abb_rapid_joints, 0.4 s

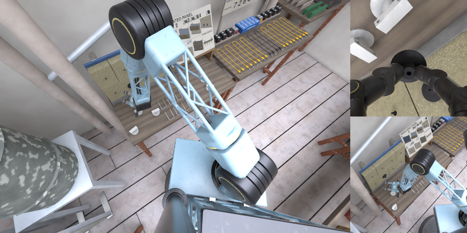R joints -51 54 5 118 23 -32 -58, 496 552 121, 48 40 -78, -7 91 42, 12, tips 0 -18 175, 30 96 176, 0 17 177, -30 94 176. Torso joints 636. Base. Camera 0 211 1015, 41 6 -91, 14 -99 0
MoveAbsJ [-51.2,53.7,4.7,118.2,22.5,-31.9,-58.5], vmax, fine, tool0;
g_MoveTo 12.0;
Set_thumb [0.0,-18.3,175.1];
Set_index [30.3,96.2,176.0];
Set_middle [0.0,16.9,177.3];
Set_ring [-30.3,94.3,176.3];
Set_torso [636.4];
Set_base [0.0,0.0,0.0];

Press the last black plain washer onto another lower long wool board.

MoveAbsJ [-42.5,59.8,7.3,122.5,9.3,-59.0,-48.8], vmax, fine, tool0;
g_MoveTo 0.4;
Set_thumb [0.0,0.4,166.9];
Set_index [30.3,95.4,176.4];
Set_middle [0.0,-12.6,162.8];
Set_ring [-30.3,94.2,176.3];
Set_base [0.1,0.0,0.0];
